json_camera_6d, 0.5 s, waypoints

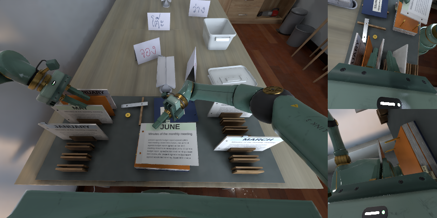R -29 65 517, -67 69 -27, 16 49 86, 5. L -301 -29 510, 64 43 63, -2 83 -55, 26. Base. Head 2 56. Camera 1343, 0 -56 -83
{"right": {"position": [-0.029, 0.065, 0.517], "rotation": [-0.723, -0.536, 0.435, 0.157, 0.485, 0.860], "gripper": 0.005}, "left": {"position": [-0.301, -0.029, 0.510], "rotation": [0.766, -0.343, -0.543, -0.019, 0.833, -0.552], "gripper": 0.026}, "base": [0.000, 0.000, 0.000], "head": [0.032, 0.980]}

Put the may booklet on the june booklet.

{"right": {"position": [-0.046, 0.072, 0.527], "rotation": [-0.723, -0.532, 0.440, 0.157, 0.493, 0.855], "gripper": 0.000}, "left": {"position": [-0.302, -0.007, 0.543], "rotation": [0.766, -0.343, -0.543, -0.018, 0.834, -0.552], "gripper": 0.026}, "base": [0.000, 0.000, 0.000], "head": [0.033, 0.980]}
